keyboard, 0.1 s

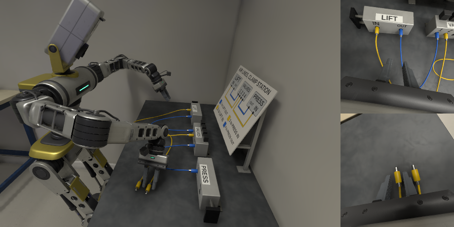R -54 560 489, -13 84 -53, -97 0 24, 28. L 7 435 1065, 54 83 -13, -23 0 -97, 27. Base. Camera 581, 2 45 89, 100 -5 0

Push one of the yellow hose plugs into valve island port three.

L> x1
